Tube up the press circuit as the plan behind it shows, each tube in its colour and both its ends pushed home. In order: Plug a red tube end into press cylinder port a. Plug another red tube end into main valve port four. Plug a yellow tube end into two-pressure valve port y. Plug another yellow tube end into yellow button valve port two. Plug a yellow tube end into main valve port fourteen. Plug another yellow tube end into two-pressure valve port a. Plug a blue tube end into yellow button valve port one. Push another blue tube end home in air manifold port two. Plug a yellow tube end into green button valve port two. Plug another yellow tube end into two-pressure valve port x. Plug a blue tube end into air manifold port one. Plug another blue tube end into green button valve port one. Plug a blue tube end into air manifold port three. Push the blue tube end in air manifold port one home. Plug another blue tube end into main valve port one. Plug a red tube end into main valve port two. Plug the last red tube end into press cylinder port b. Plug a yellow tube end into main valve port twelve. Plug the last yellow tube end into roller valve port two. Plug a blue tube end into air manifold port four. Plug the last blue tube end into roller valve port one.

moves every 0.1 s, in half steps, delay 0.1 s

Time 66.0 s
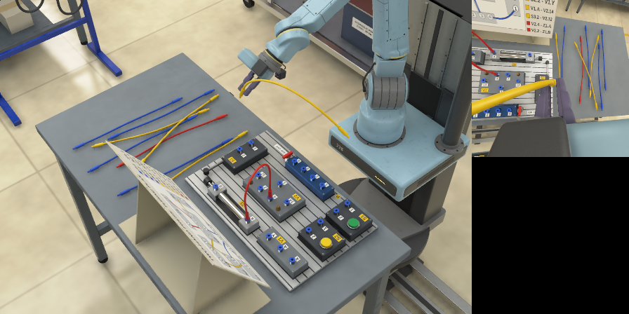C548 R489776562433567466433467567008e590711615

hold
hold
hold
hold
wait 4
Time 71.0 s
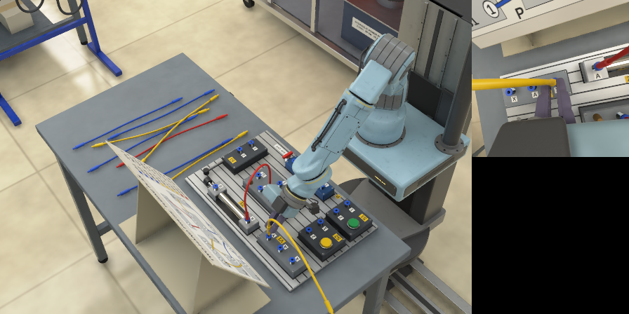C548 R503827483446577465445500584008e578732537

hold
hold
hold
hold
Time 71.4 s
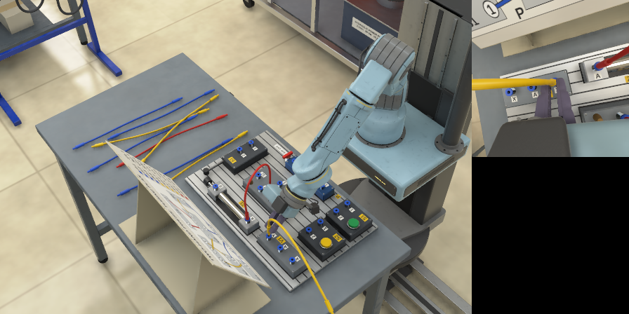C548 R503827483446577465445500584008e578732537

hold
hold
hold
hold
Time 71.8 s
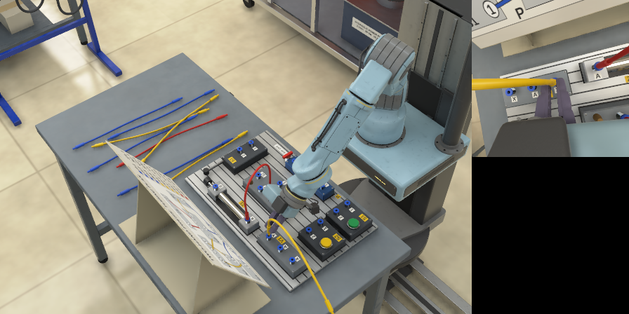C548 R503827483446577465445500584008e578732537

hold
hold
hold
hold
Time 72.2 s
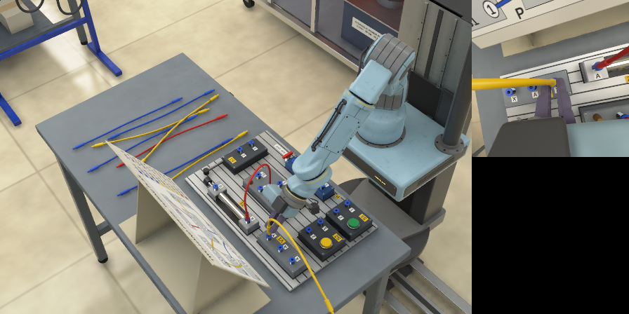C548 R503827483446577465445500584008e578732537

hold
hold
hold
R500504502
R498506502
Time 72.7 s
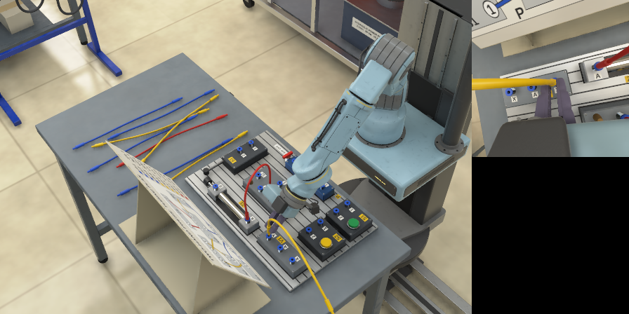C548 R503827483446577465445500584008e578732537

hold
R500504500
R500506500
R500510500
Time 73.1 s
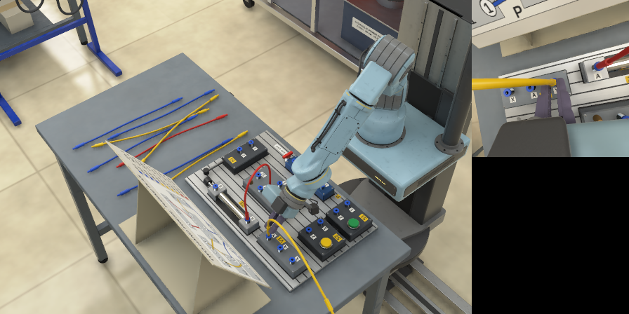C548 R503828483446577465445500584008e578732536

hold
R500504502
hold
hold
R500510502
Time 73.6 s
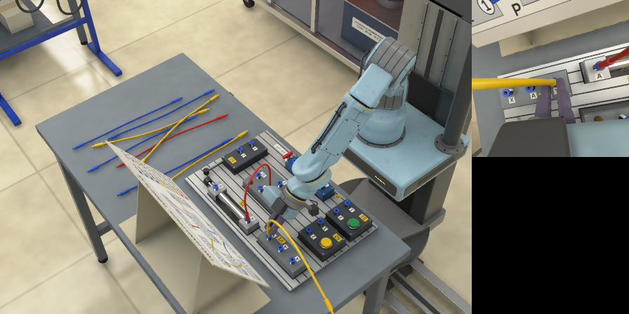C548 R503829483446577465445500584008e578733535

R500516502
R500520502
R500522502
R500524502
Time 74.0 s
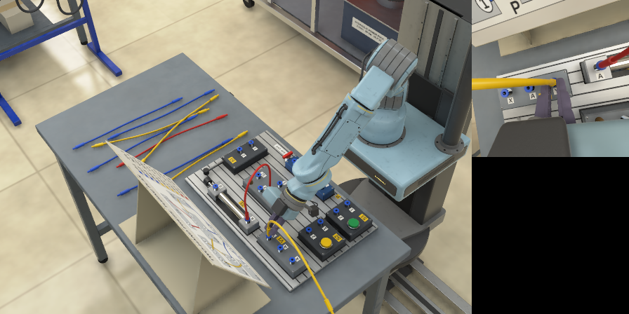C548 R503830483446576464445500584008e579734533

R500526500
hold
hold
hold
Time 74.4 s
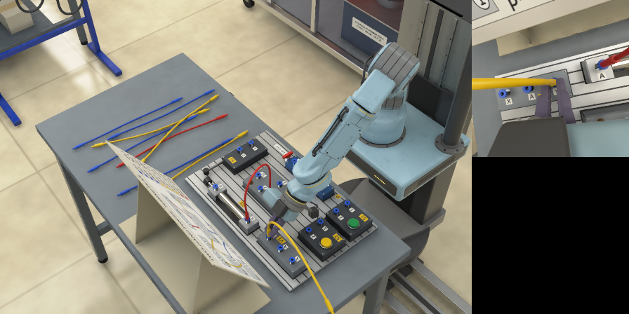C548 R503831483445576464445500584008e580735532

hold
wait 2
R500510502
R500502502
R500498502
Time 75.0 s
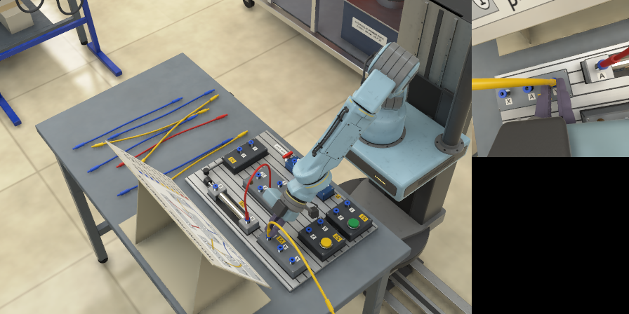C548 R503831483446576465445500584008e579734533

R500496502
R500494502
hold
hold
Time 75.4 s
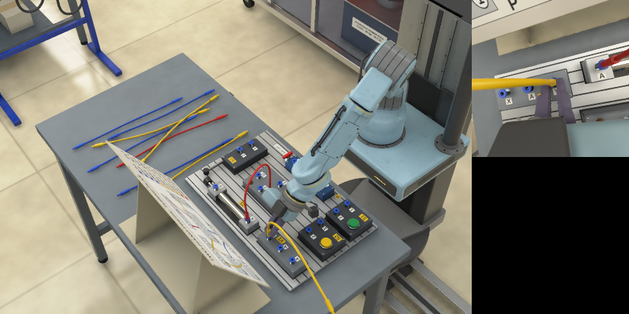C548 R503831483446577465445500584008e578734534

R500494502500500500519
hold
R500496502
hold
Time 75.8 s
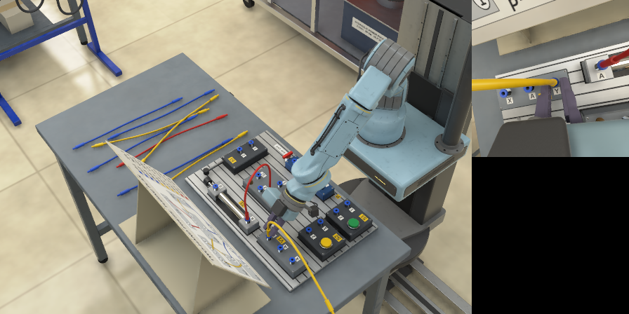C548 R503830483447577465445500584020e578733534

hold
hold
R506492503500502500500
R519476510500504498500
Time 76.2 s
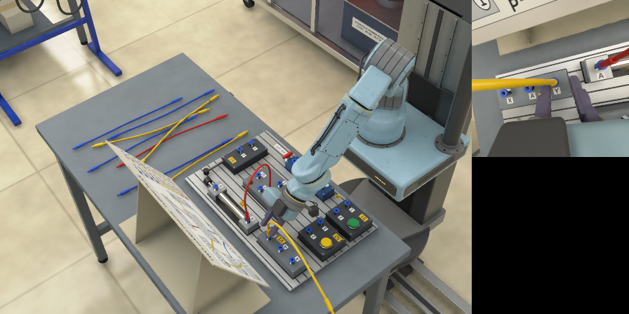C548 R503830483447577465445500584028e578734534

R535456513501506494500
R549438509505510489500
R558434497507516485500
R562442478508520481500
